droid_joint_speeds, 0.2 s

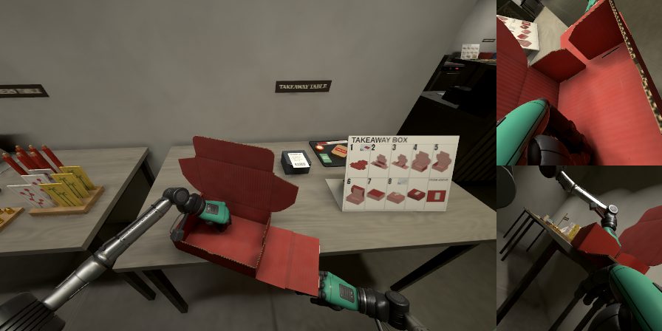R joints -24 37 -5 86 129 -62 -122, 269 -208 714, 26 59 -76, 30 70 64, 54, tips 14 13 124, 21 81 125, 4 82 125, -12 82 122, -27 84 110. L joints 35 28 -44 86 70 -66 -65, 469 57 798, 14 -2 -99, 4 100 -1, 0, tips 14 -41 124, 21 -49 125, 5 -49 124, -13 -51 122, -27 -53 109. Torso joints 301. Base. Head -5 35. Camera 115 -8 1368, 78 -7 -63, -9 -100 1

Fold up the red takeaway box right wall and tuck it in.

[-0.24, 0.22, 0.11, 0.40, 0.14, 0.15, 0.14, 0.44, 0.000, 0.000, 0.000, 0.000, 0.000, 0.000, 0.000, 0.000, 0.000, 0.000, 0.000, 0.000, 0.000, 0.000, 0.000, 0.00, 0.00, 0.00, 0.01, 0.00, -0.01, 0.01, 1.00, 0.000, 0.000, 0.000, 0.000, 0.000, 0.000, 0.000, 0.000, 0.000, 0.000, 0.000, 0.000, 0.000, 0.000, 0.000, -0.003, 0.000, 0.000, 0.00, 0.00, 0.00]
